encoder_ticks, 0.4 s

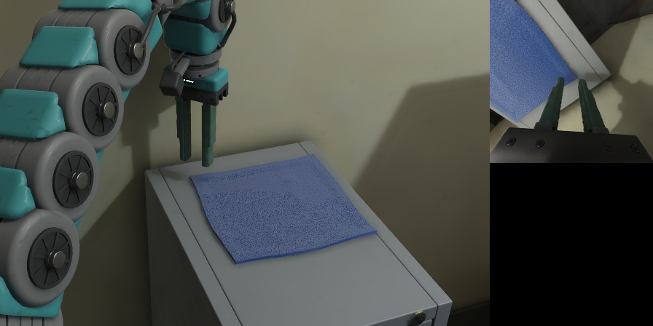R joints -32 13 -7 7 12 37 2, 475 429 670, 0 0 -100, -69 72 0, 24. Torso joints 153. Camera 192 -425 1241, 33 77 -54, 93 -37 3
1683,2199,1965,2127,2184,2469,2070,24,153

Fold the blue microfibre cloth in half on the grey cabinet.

1678,2197,1959,2144,2189,2448,2071,24,153
